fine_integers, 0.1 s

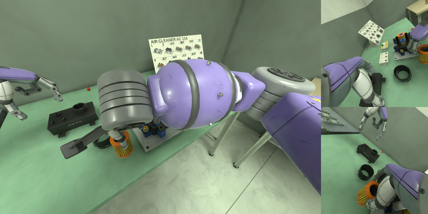R 383 124 972, 0 -1 -100, 78 63 -1, 49, tips 15 13 124, 24 76 125, 6 76 125, -10 40 59. L 439 351 1052, 0 0 -100, -90 43 0, 75, tips 15 -2 124, 24 -91 125, 6 -92 126, -10 -40 66. Base. Head 0 41. Camera 186 0 1268, 75 0 -66, 0 -100 0
38302,12437,97218,13467,28291,-150,4863,1525,1265,12433,2357,7622,12507,616,7634,12504,-987,4043,5908,43918,35140,105210,-16739,26549,23,7475,1527,-197,12449,2418,-9137,12538,641,-9207,12567,-991,-4031,6576,0,0,0,16,7197

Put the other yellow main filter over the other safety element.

42052,9837,99004,13472,28297,-159,3368,1632,3134,12148,2254,6647,12342,610,6649,12243,-988,4141,5655,43931,35127,105196,-16737,26547,31,7488,1531,-204,12451,2416,-9153,12536,639,-9223,12568,-1046,-4077,6549,30,-9,-2,18,7189
